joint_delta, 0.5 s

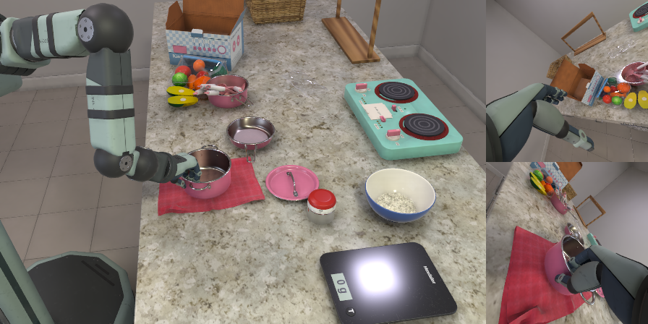R joints 151 65 -84 108 -73 -3 -84, 222 -531 44, 20 2 -98, 98 6 20, 0, tips 14 31 104, 18 43 106, 5 40 104, -11 40 102. L joints 157 -12 62 70 67 -40 -8, 473 -75 446, 0 0 -100, -100 0 0, 81, tips 13 10 103, 18 -89 104, 3 -89 105, -11 -90 102. Torso joints 836. Camera -316 -1137 741, 61 49 -63, 61 -79 -3

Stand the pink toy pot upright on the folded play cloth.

R498517512488509505497500t499532482i497475486m500495497r502493496 L499497498496500498499500
